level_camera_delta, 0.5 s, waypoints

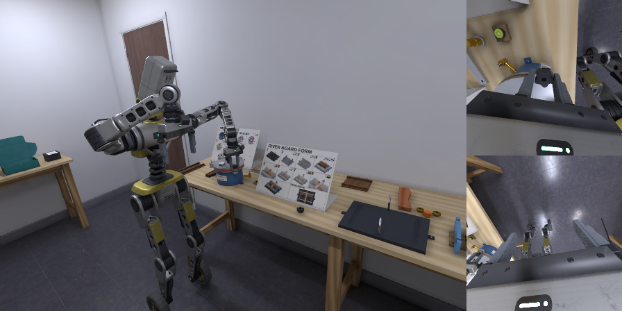R -210 263 810, 0 100 0, -64 0 -77, 110. L -39 552 1392, 0 100 0, -89 0 -46, 34. Base. Camera 699, -3 33 94, 100 9 0

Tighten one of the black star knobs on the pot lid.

R500500500 L500500501500499500516 B499500500
